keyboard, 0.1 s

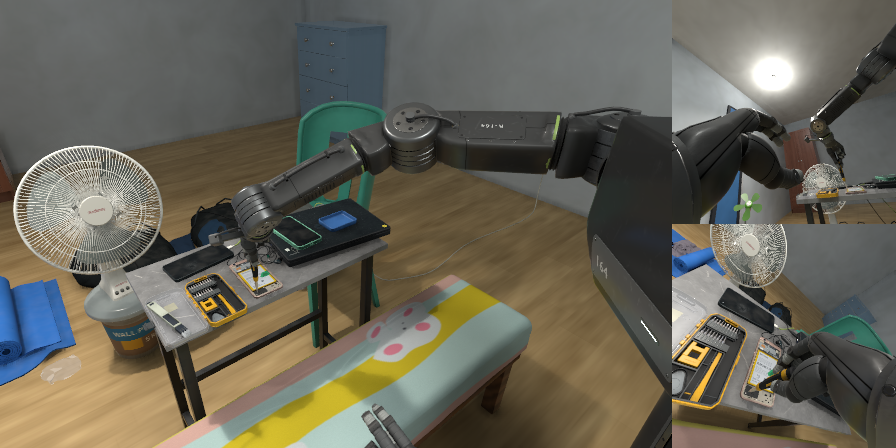R -177 499 714, 2 100 7, -35 -6 93, 6, tips 13 30 104, 20 48 105, 5 49 105, -8 36 46, -19 35 42. L 58 492 326, -43 19 88, 43 90 2, 41, tips 12 -13 105, 20 -66 106, 5 -66 105, -8 -34 55, -18 -33 50. Camera 602, 0 50 87, 100 0 0

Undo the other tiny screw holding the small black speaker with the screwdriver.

R> f1 s1 x6
